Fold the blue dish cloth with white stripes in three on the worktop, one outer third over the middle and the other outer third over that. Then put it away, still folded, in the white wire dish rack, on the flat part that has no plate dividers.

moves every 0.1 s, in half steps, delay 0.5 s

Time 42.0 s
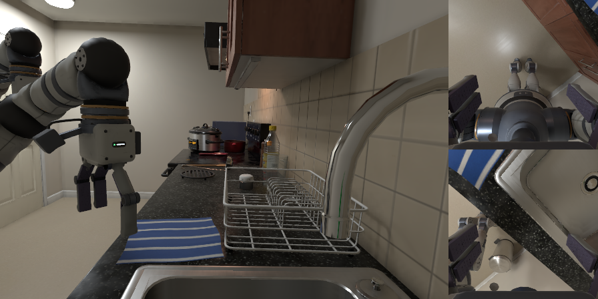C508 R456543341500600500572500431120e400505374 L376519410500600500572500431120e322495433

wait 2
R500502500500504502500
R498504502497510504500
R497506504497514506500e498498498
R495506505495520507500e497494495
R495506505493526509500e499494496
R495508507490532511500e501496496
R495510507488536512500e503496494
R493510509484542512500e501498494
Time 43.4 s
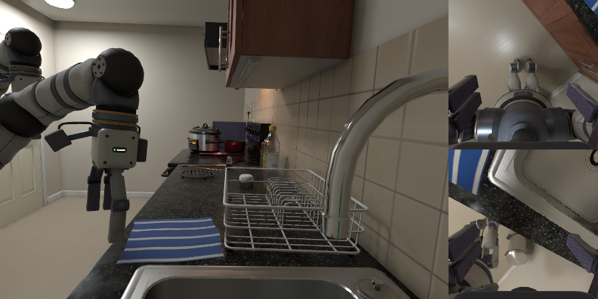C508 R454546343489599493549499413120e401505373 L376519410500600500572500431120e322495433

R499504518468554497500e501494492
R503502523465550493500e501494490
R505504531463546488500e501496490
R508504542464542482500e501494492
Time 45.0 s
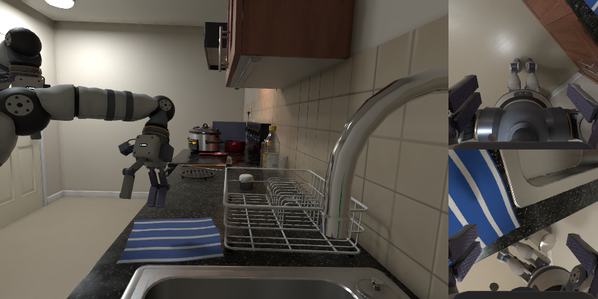C508 R454550388496591459485459410120e405503368 L376519410500600500572500431120e322495433

R471460556528482502500e506496487
R475462547526486502500e506494489
R480466537522488501500e504496488
R484470528518492501500e503498490
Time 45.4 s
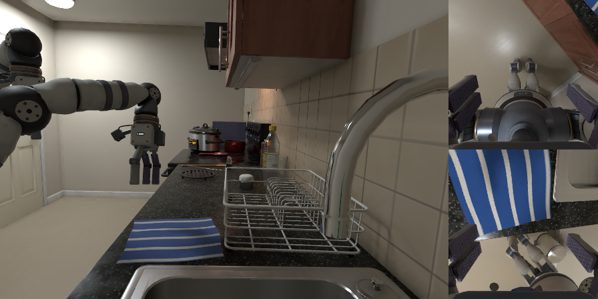C508 R448544407504598479505479402120e406502366 L376519410500600500572500431120e322495433

R487476520514494502500
R490484513510496501500
R495490507506498501500
hold
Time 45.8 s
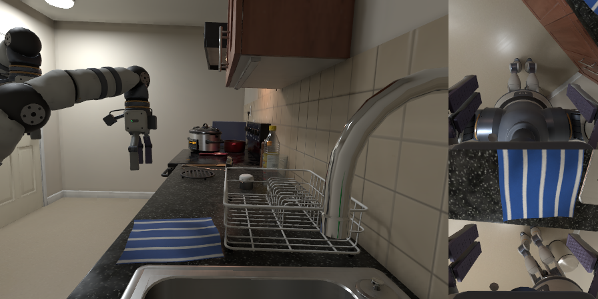C508 R442536417505600497515497401120e407501364 L376519410500600500572500431120e322495433

hold
R497534506500500502460
R496566512498500502460
R496582512497500504460
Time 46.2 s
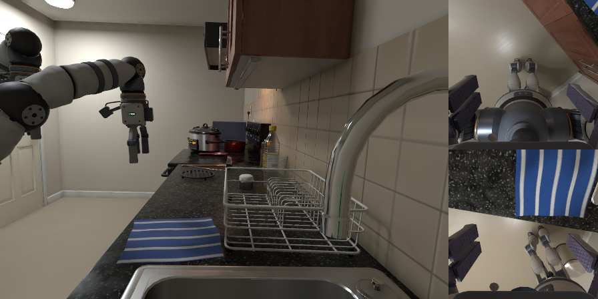C508 R440532420505600505518504402120e407501363 L376519410500600500572500431120e322495433

R494582513497500504500e515504492
R494580513498498502460
R494580513498498502460
R496578512498500502460
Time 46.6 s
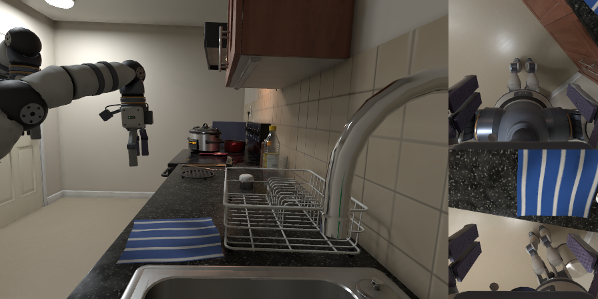C508 R440538421503600505518504402120e408500361 L376519410500600500572500431120e322495433

R496578512497500504460
R497570510498500502460
R497558508500500502460
R497548506500500500471
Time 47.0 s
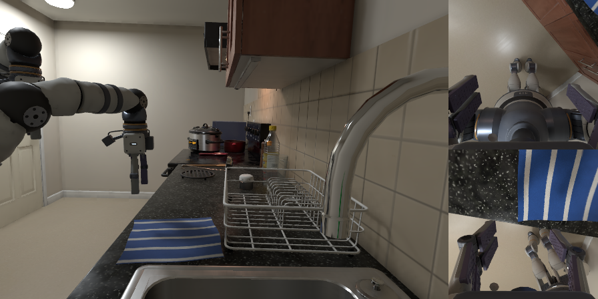C508 R439556424502600502519502402080e410502361 L376519410500600500572500431120e322495433

R500542502
R500526500
hold
hold
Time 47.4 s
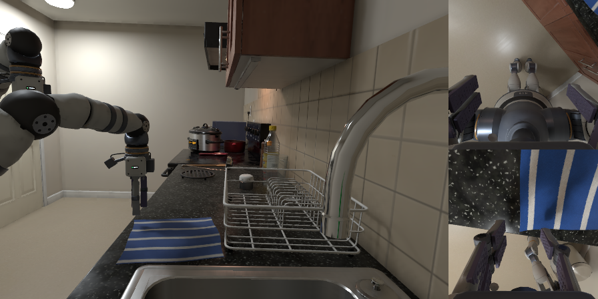C508 R438571426500600500519500402040e412505364 L376519410500600500572500431120e322495433

hold
hold
hold
R500508500502500502490
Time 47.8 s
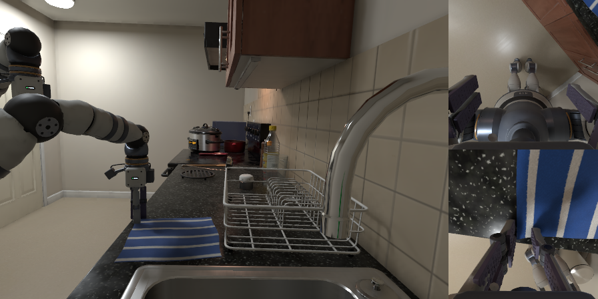C508 R438576426500600500518500402024e413506365 L376519410500600500572500431120e322495433

R500510500502500502490
R501510496500500500490
R501510492
R501510490502500500490
R503510490502500502493
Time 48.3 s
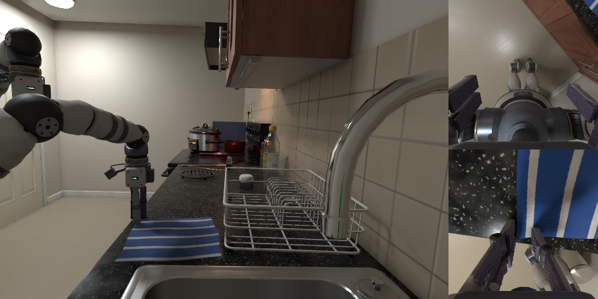C508 R438576426500600500518500402024e413506365 L376519410500600500572500431120e322495433

R503508492500500502493
hold
R500502500500500500495
R500496498
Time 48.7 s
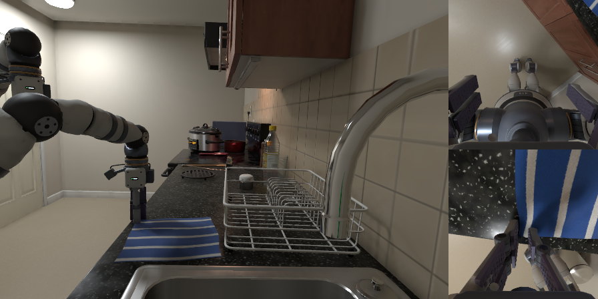C508 R438576425501600500518500402014e413505363 L376519410500600500572500431120e322495433

R504470486
R506444471e501480466
R507442451
R510460437e520482432
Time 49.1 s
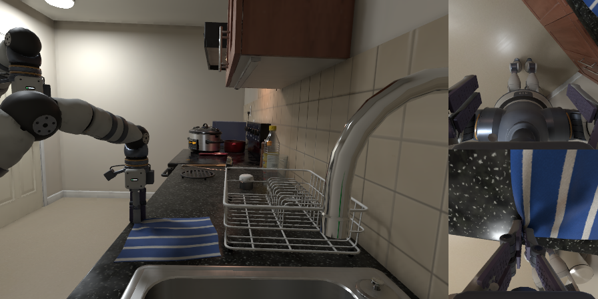C508 R438576424500600500518500402003e413505363 L376519410500600500572500431120e322495433

R513482427e547504414
R516500423e563522406
R515520427e559530416
R511532439e547530432
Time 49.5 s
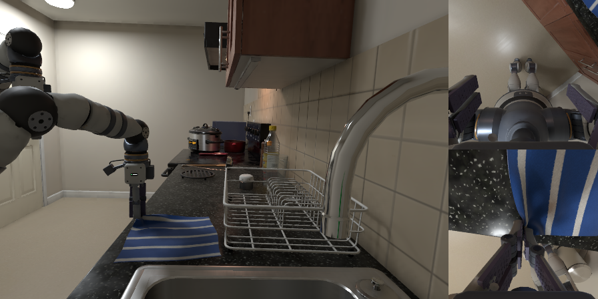C508 R439569420500600501518501402002e413501356 L376519410500600500572500431120e322495433

R507540455e536532451
R506536471e529530468
R504522486e516520486
hold
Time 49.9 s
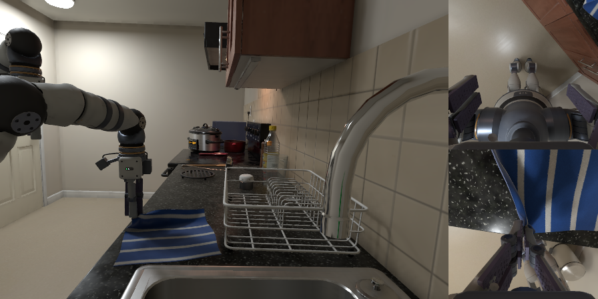C508 R442566405500600501518501402002e424503337 L376519410500600500572500431120e322495433

hold
hold
hold
R500500500500500500522
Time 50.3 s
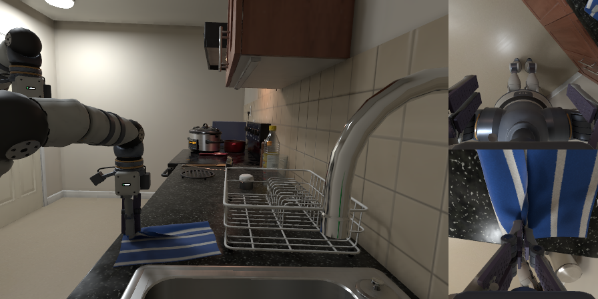C508 R444573396500600500518500402002e430509330 L376519410500600500572500431120e322495433

hold
hold
hold
hold
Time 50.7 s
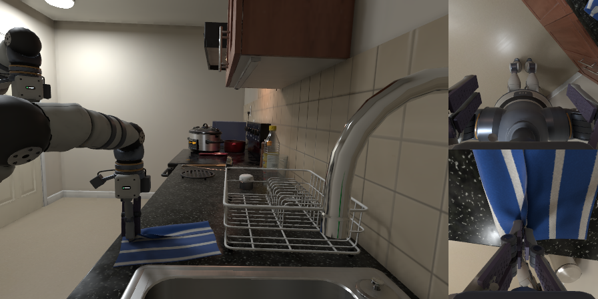C508 R444574396500600500518500402002e430509330 L376519410500600500572500431120e322495433

hold
R502494498
R513464494e509510491
R528436490500498498500e516518488
R546446487502498486500e519522485
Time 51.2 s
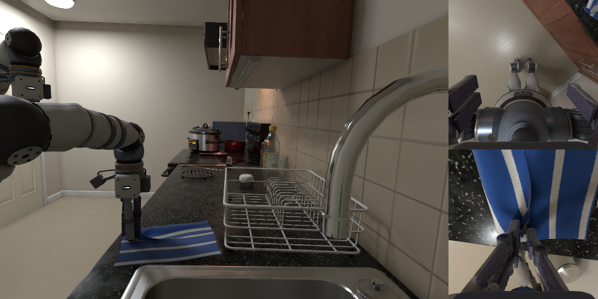C508 R444573396500600500518500402024e430509330 L376519410500600500572500431120e322495433

R563476485502500472500e517524480
R579492484503500464500e521532479
R592494481504500462500e525540480
R600494483504500460500e521536479
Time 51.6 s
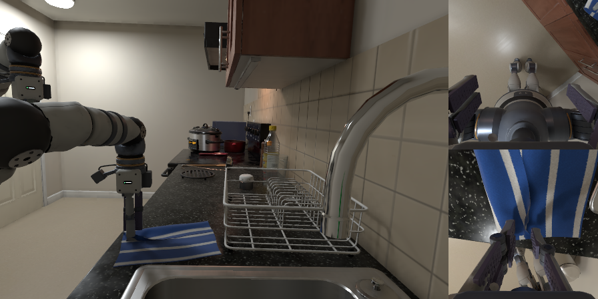C508 R446566395500600500519500402024e431511329 L376519410500600500572500431120e322495433

R600496481504500460500e517532478
R600496481504498460500e515530478
R600496481504500462500e511526477
R600496483504500460500e509522479
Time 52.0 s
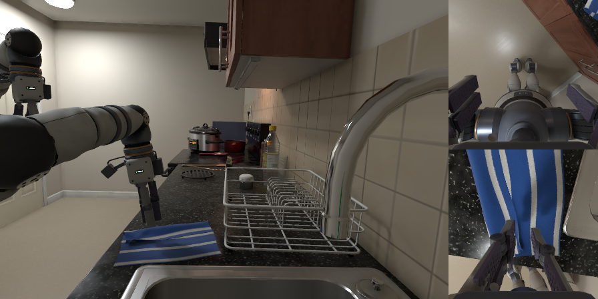C508 R462562391522597503519499402024e436517324 L376519410500600500572500431120e322495433

R591498483504498462500
R558498489502498476500
hold
hold
